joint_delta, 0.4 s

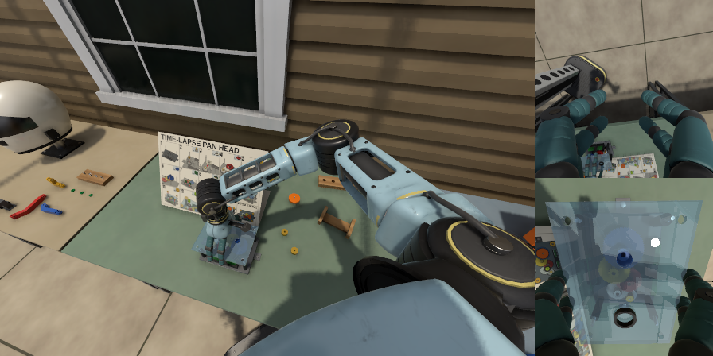R joints 80 26 -107 99 -102 71 122, 418 -57 89, -1 0 -100, -70 72 0, 112, tips 18 -71 128, 19 73 127, -19 73 127, -19 -71 128. L joints 96 120 -68 126 -75 113 44, 236 473 371, 0 0 -100, 82 57 0, 40, tips 19 28 131, 19 -28 131, -19 -28 131, -19 27 131. Torso joints 797. Base. Head -30 48. Camera 121 -38 675, 58 -34 -74, -50 -87 0

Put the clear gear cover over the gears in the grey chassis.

R500503500500500499498500t500507503i500487505m500487505r500514505 L500500500500500500500501t500500500i500500500m500500500r500501500 B500500500
